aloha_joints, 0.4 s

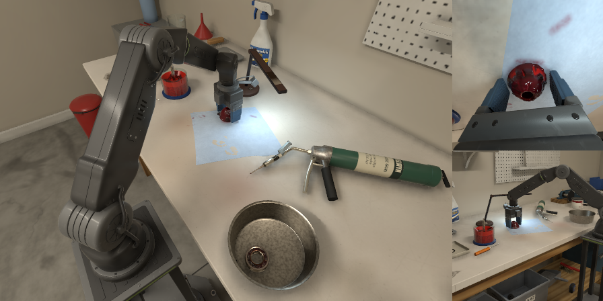R joints -33 46 77 0 58 33, 472 250 22, -1 -1 -100, 0 -100 1, 74. Camera 75 -297 530, 39 57 -72, 81 -59 -2
[-0.580, 0.797, 1.342, -0.005, 1.015, 0.583, 0.79]

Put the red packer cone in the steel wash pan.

[-0.579, 0.810, 1.352, -0.004, 0.988, 0.581, 0.36]
